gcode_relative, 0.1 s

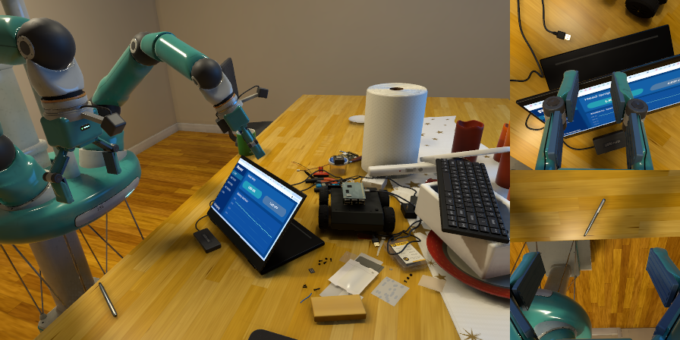R 544 -310 297, 0 0 -100, 0 -100 0, 96. L 680 94 214, 39 22 -89, 58 -81 6, 32. Camera 1025 -678 557, -38 82 -43, 92 38 -8

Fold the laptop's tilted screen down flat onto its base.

T2 G91 G1 X-4.3 Y-2.9 Z-1.5 A1.3 B-0.1 C3.6 S32.4
